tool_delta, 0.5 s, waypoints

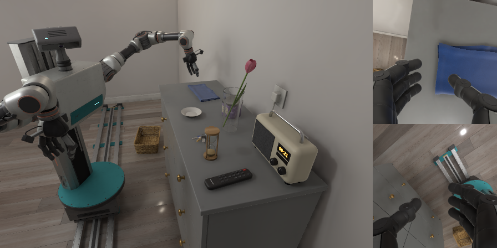R -427 470 594, 1 100 0, -96 0 29, 42, tips 0 -31 145, 23 29 147, 0 29 147, -23 29 146. L 62 461 1471, 30 95 10, 32 0 -95, 42, tips 0 31 145, 23 -29 146, 0 -29 146, -23 -29 146. Base. Camera 1375, 0 51 86, 100 0 0

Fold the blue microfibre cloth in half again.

R500500500500500500501t500500500i500500500m500500500r500501500 L486534559500465503499t500500500i500500500m500500500r500499500 B500500500
